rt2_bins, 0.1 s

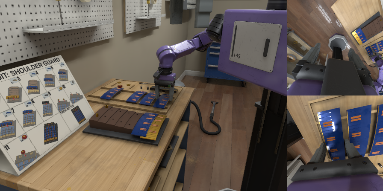R 275 -358 38, 0 -1 -100, 75 -66 0, 62. L 485 157 434, 0 0 -100, 0 -100 0, 94. Base. Camera 762 610 462, -34 -87 -36, -93 36 1

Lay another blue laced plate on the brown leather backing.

0 128 128 128 128 128 128 87 128 128 128 128 128 128 0 128 128 128
